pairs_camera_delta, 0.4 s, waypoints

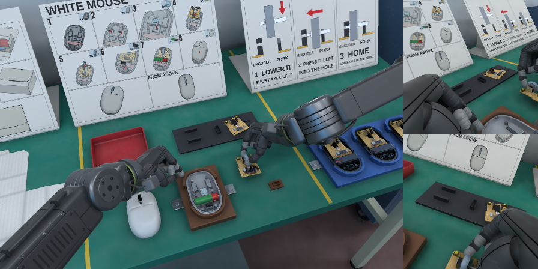R 100 49 706, -40 78 49, -25 -60 76, 10, tips 13 23 104, 13 53 105, 6 38 53, -8 35 47, -18 34 43. L -46 81 653, 61 46 65, -4 83 -56, 0, tips 18 -37 68, 14 -40 105, 6 -36 63, -8 -34 55, -19 -33 50. Camera 596, -3 -67 -74

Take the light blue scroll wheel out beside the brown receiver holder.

R: position x=-17 y=-8 z=-24 rotation rx=-2.7 ry=-0.7 rz=-2.3 grip=-10 thumb thumb_x=+1 thumb_y=+13 thumb_z=-4 index index_x=+2 index_y=-12 index_z=-4 middle middle_x=+0 middle_y=+0 middle_z=+0 ring ring_x=+0 ring_y=+0 ring_z=+0 little little_x=+1 little_y=-1 little_z=+1 | L: position x=+0 y=+0 z=+0 grip=+1 thumb thumb_x=+1 thumb_y=-1 thumb_z=+0 index index_x=+0 index_y=+0 index_z=+0 middle middle_x=+0 middle_y=+0 middle_z=+0 ring ring_x=+0 ring_y=+0 ring_z=+0 little little_x=+0 little_y=+0 little_z=+0
